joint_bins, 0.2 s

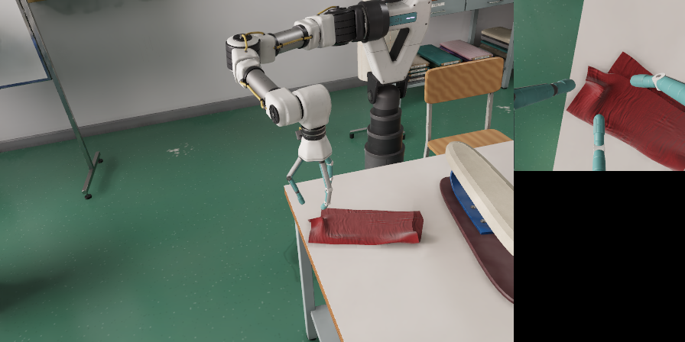R joints 104 69 -107 83 -86 82 120, 552 -440 87, 0 0 -100, 28 96 0, 69, tips 0 -42 200, 46 27 200, -23 13 199. Torso joints 282. Base. Camera 1452 -664 787, -84 7 -53, 16 98 -13

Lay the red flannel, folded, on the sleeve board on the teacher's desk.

125 126 128 124 127 126 116 100 128 128 128 128 128 128 128 128 128 128 128 128 128
